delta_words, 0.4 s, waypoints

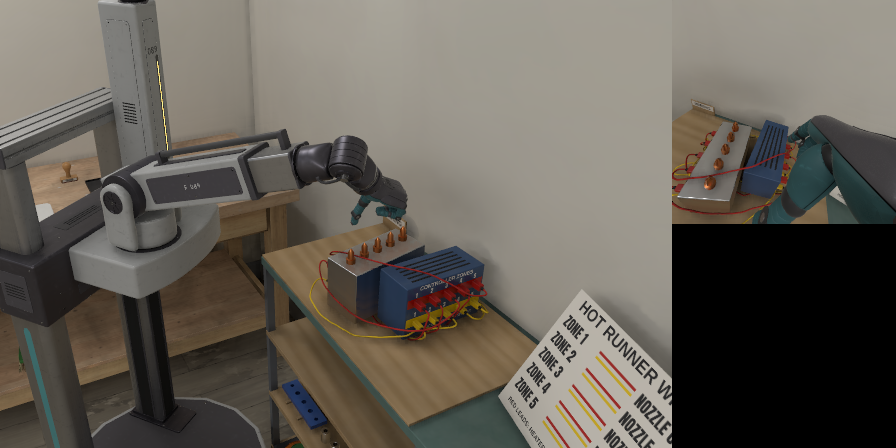R 104 683 1282, -12 94 32, 93 0 36, 65, tips 15 -10 122, 15 103 118, 6 36 87, -8 31 78, -18 32 70. Base. Camera 1884, 1 48 88, 100 -1 0

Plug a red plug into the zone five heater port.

done
